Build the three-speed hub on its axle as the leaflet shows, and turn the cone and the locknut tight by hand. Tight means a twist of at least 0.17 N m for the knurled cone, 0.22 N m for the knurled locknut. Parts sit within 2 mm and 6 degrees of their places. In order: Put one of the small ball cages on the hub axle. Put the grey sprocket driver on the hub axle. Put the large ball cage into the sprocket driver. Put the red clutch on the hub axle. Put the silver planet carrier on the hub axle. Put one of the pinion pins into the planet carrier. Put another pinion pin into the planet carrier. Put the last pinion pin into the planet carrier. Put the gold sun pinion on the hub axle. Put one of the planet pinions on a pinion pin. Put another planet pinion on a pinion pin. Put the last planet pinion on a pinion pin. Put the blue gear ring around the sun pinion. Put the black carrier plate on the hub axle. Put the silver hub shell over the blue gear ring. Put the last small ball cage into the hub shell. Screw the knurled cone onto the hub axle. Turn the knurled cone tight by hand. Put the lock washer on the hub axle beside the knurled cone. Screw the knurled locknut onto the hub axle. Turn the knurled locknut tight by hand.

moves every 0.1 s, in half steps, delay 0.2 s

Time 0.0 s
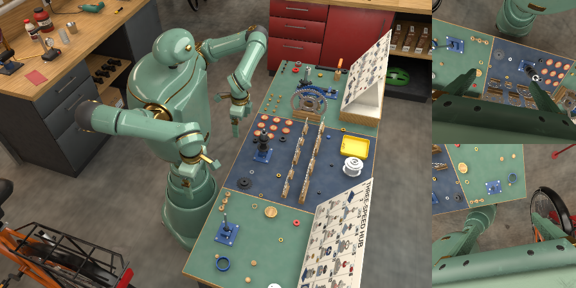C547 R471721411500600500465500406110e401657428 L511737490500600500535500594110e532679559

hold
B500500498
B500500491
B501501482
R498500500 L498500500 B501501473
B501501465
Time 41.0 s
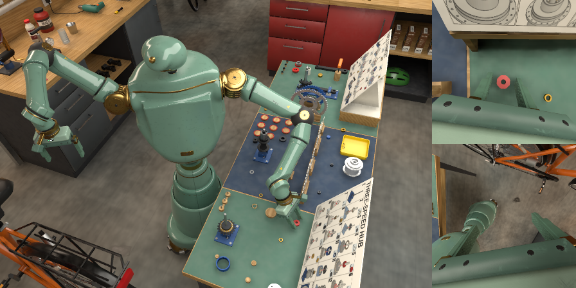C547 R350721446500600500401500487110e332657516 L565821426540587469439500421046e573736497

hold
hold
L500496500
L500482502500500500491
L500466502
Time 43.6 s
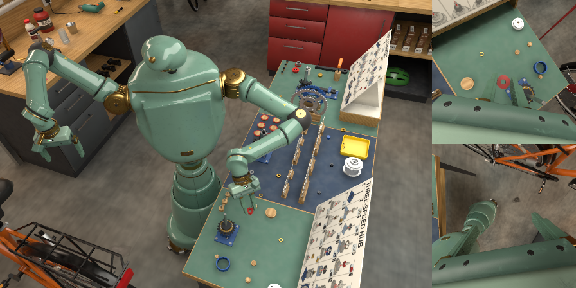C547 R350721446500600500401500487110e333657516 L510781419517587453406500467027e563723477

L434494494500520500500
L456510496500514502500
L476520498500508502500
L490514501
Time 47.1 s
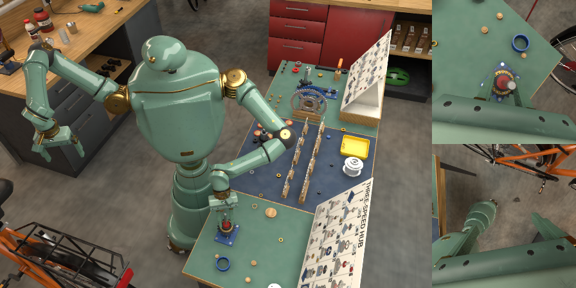C547 R350721446500600500401500487110e332657516 L491804417507587451401500487037e552738472

L500446500
L500430500
L502428498
L511438489
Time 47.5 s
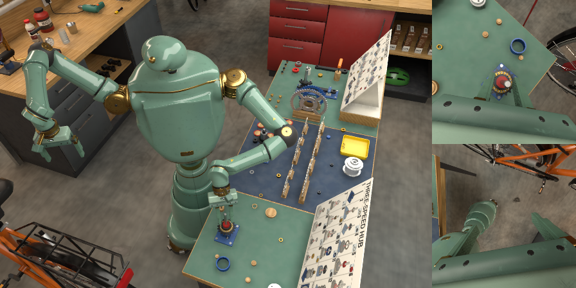C547 R350721446500600500401500487110e332657516 L490794417506587451401500487037e553733471

L520452476
L530470458
L539486443
L548492430
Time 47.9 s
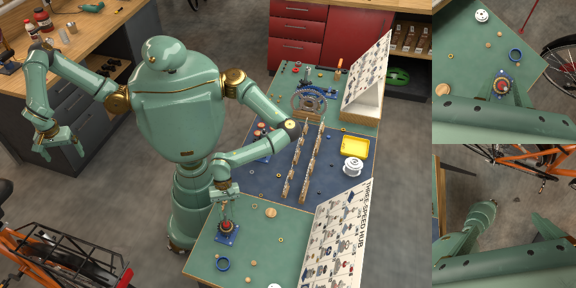C547 R350721446500600500401500487110e332657516 L494783412507587451401500487037e555726471

L553492422
L553492422
L548492428
L537494445
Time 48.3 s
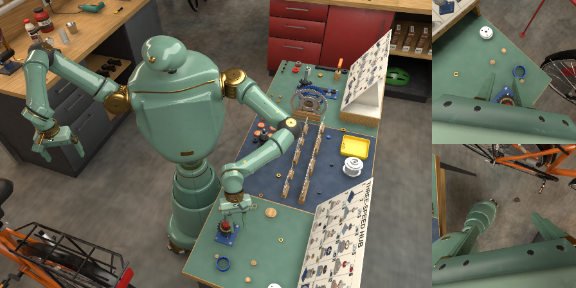C547 R350721446500600500401500487110e332657516 L506782395506587451401500487037e555726471

L525496464
L514498483
hold
L500498500
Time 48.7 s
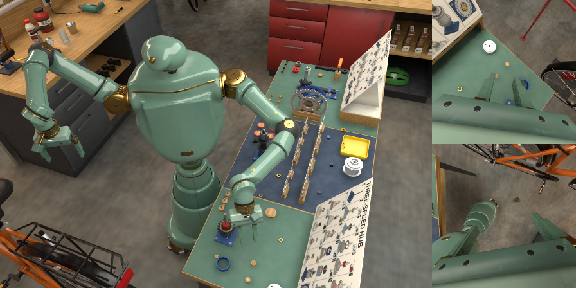C547 R350721446500600500401500487110e332657516 L511781386506587451401500487037e553726469

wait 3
R500502500 L500504500
R500514500e500512498 L500514500e500518498
R500528500e502528498 L500528500e504540498
R500538498e500542498 L500542500e504554498
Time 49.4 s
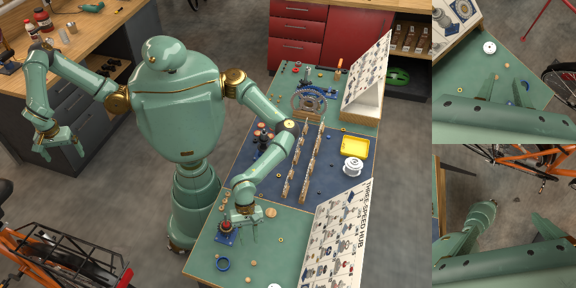C547 R350722446500600500401500487110e332658516 L511781386507587451401500487037e553727469

R500548498e496546496 L500550500e504558496
R500550500e494546495 L500550500e504558496
R500544502e496544498 L500544502e504552496
R500536502e500542498 L500536500e505544494
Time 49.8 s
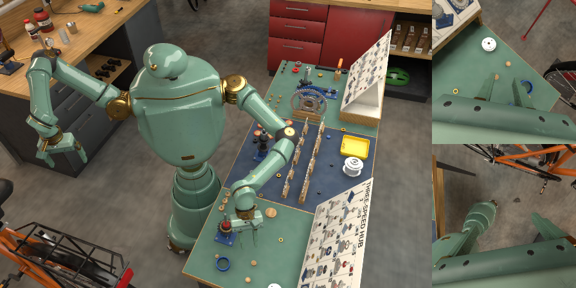C547 R350732446500600500401500487110e332668515 L512792386507587451401500487037e554740469

R500538502502500500500e498544498 L500538500e505546494
R500540500e498546498 L500540500e505548494
R502540500e498546500 L500540500e506550495
R502538502e496548502 L500538500e506548495
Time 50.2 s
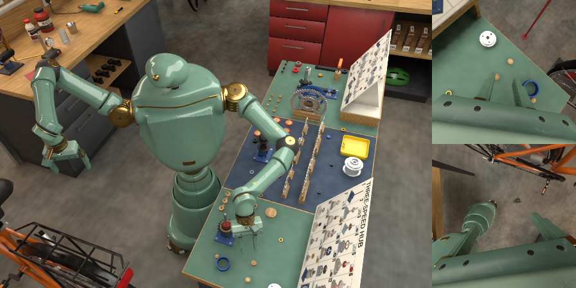C547 R350741446500600501401500487110e331678515 L512801386507587451401500487037e555751468

R500538502e494550501 L500538502e506548495
R500538502e494550501 L500536502e506548495
R500534502e496550504 L500532502e506546495
R500522502498500500500e499544506 L500520502e509538493
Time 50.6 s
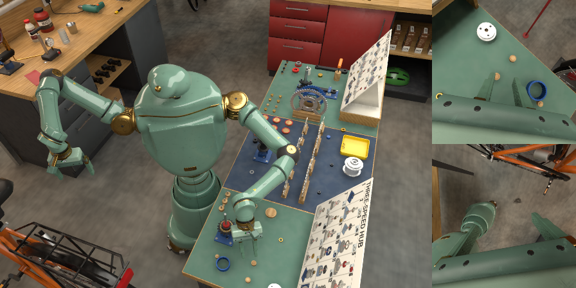C547 R350750446500600500401500487110e330689515 L511810386507587451401500487037e557762466

R500506504e499524506 L500504500e504520496
hold
L500498502
hold
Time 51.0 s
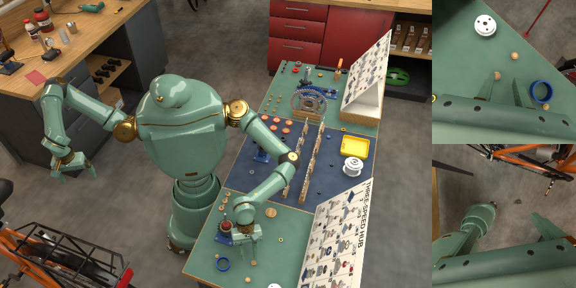C547 R350754446500600499401500487110e330695516 L511813386506587451401500487037e558767465

hold
L516490477
L534478455
L548470436
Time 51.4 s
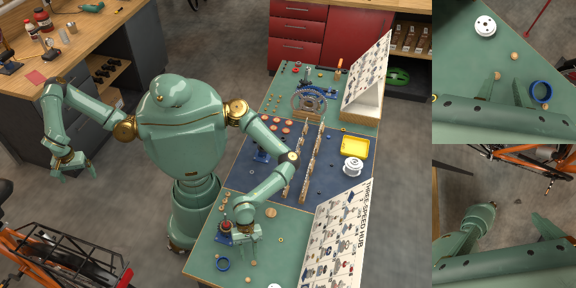C547 R350754446500600500401500487110e330695516 L512813385507587451401500487037e557766465

L559466423
L561462421
L555466426
L546478438
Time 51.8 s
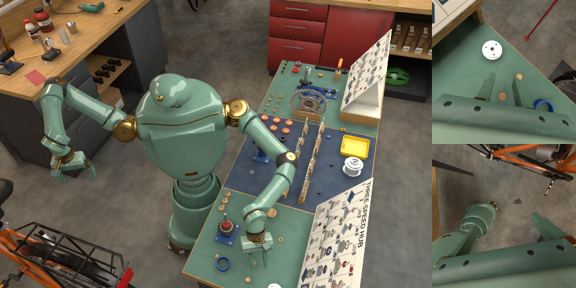C547 R350754446500600500401500487110e330695516 L523806370506587451401500487037e552762460

L536496451496500500535
L525526470
L511550487498500498500
L502556496
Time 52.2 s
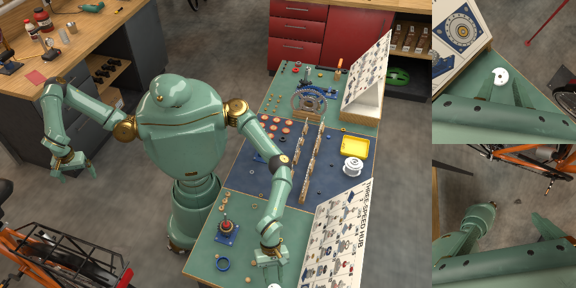C547 R350754446500600500401500487110e330695516 L533804357506587451401499487054e545761455

L500546500
L500526502
hold
hold
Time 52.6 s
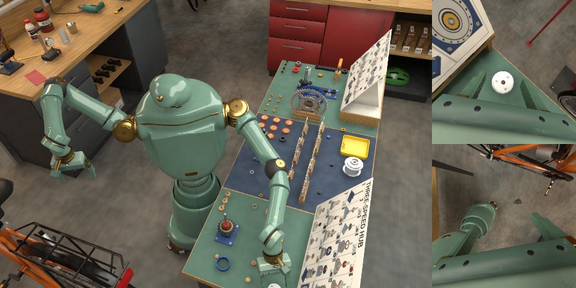C547 R350754446500600500401500487110e330695516 L533815356507587451401500487072e543765455

hold
hold
L498512502
L496524504
L496528504
